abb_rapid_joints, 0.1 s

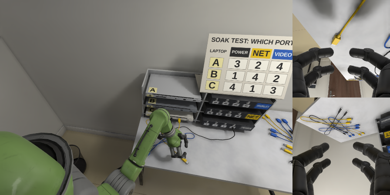R joints 47 9 47 98 73 -137 -50, 498 -519 1110, 70 -26 -66, 34 94 0, 45, tips 18 -30 146, 18 31 146, -18 31 146, -18 -31 147. L joints -10 -8 43 83 83 -133 -105, 476 -8 868, 4 -56 -83, 100 6 1, 26, tips 19 21 130, 18 -21 130, -18 -21 131, -18 20 131. Torso joints 664. Base. Head 25 41. Camera 109 34 1519, 68 32 -66, 42 -91 0
T_ROB_R: MoveAbsJ [47.0,8.5,47.4,97.9,72.9,-137.3,-50.4], vmax, fine, tool0;
T_ROB_R: g_MoveTo 44.8;
T_ROB_R: Set_thumb [18.4,-30.2,146.4];
T_ROB_R: Set_index [18.4,30.6,146.5];
T_ROB_R: Set_middle [-18.4,30.6,146.4];
T_ROB_R: Set_ring [-18.4,-30.6,146.8];
T_ROB_L: MoveAbsJ [-9.6,-8.3,43.2,82.9,83.4,-133.2,-104.9], vmax, fine, tool0;
T_ROB_L: g_MoveTo 25.6;
T_ROB_L: Set_thumb [18.7,20.7,130.4];
T_ROB_L: Set_index [18.4,-20.9,130.2];
T_ROB_L: Set_middle [-18.4,-20.6,130.6];
T_ROB_L: Set_ring [-18.4,20.5,130.5];
Set_torso [664.4];
Set_base [0.0,0.0,0.0];
Set_head [24.8,41.3];

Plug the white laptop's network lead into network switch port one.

T_ROB_R: g_MoveTo 44.7;
T_ROB_R: Set_thumb [18.4,-29.8,146.7];
T_ROB_R: Set_index [18.4,30.4,146.5];
T_ROB_R: Set_middle [-18.4,30.8,146.2];
T_ROB_R: Set_ring [-18.4,-30.2,147.2];
T_ROB_L: MoveAbsJ [-9.9,-7.6,44.1,80.5,86.4,-137.1,-105.2], vmax, fine, tool0;
T_ROB_L: g_MoveTo 25.1;
T_ROB_L: Set_index [18.4,-20.9,130.1];
T_ROB_L: Set_middle [-18.4,-20.2,130.5];
T_ROB_L: Set_ring [-18.4,20.4,130.3];
Set_base [0.2,0.0,0.0];
